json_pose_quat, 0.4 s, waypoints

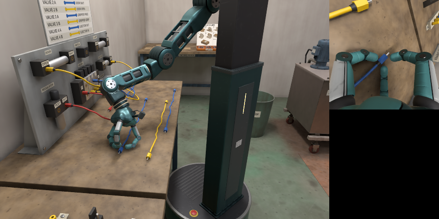R -36 560 813, -47 47 -75, 35 88 33, 31, tips 0 -24 136, 21 12 136, -21 12 136. Base. Camera -690 864 1290, 71 -56 -42, -62 -78 -2
{"arm": {"position": [-0.036, 0.560, 0.813], "rotation": [0.282, -0.122, -0.927, -0.215], "gripper": 0.031, "thumb": [0.000, -0.024, 0.136], "index": [0.021, 0.012, 0.136], "middle": [-0.021, 0.012, 0.136]}, "base": [0.000, 0.000, 0.000]}

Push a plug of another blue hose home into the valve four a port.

{"arm": {"position": [-0.036, 0.560, 0.808], "rotation": [0.281, -0.121, -0.928, -0.214], "thumb": [0.000, -0.025, 0.137], "index": [0.020, 0.012, 0.136], "middle": [-0.020, 0.012, 0.136]}, "base": [0.000, 0.000, -0.001]}
